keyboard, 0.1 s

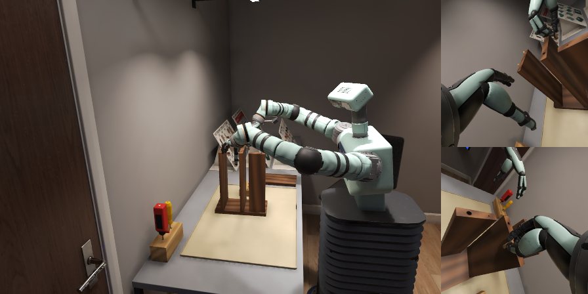R 126 471 1496, -8 100 -5, -87 -9 -49, 0, tips 13 35 103, 20 47 105, 5 46 104. L 26 471 1319, -15 96 24, 48 28 -83, 81, tips 13 10 103, 17 -89 104, 4 -90 105. Base. Camera 821, -1 31 95, 100 4 0

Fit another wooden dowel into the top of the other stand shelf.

R> a12 r9 s14 q1 L> x1
